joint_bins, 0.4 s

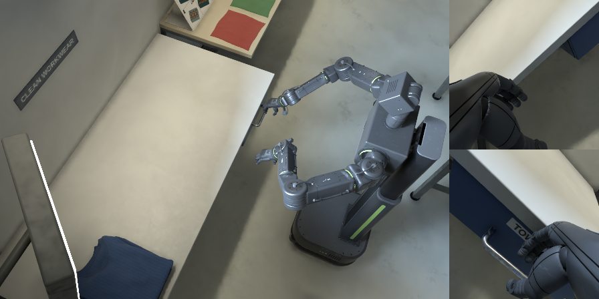R joints 60 40 -94 81 33 -44 68, 580 -200 769, -3 0 -100, 100 2 -3, 32, tips 12 17 104, 18 62 105, 3 62 105, -10 63 102, -23 64 92. L joints 90 46 -116 117 45 -62 89, 479 154 894, -14 0 -99, -99 -1 14, 58, tips 12 -4 104, 18 -75 105, 4 -74 105, -10 -75 102, -23 -77 91. Torso joints 756. Base. Camera 347 1098 2641, 17 -46 -87, -92 -40 3

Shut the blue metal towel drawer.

123 144 131 169 115 103 144 183 128 121 128 128 134 128 128 135 128 128 135 128 128 135 127 128 128 128 128 128 128 128 186 128 128 128 128 128 128 128 128 128 128 128 128 128 128 128 128 128 128 128
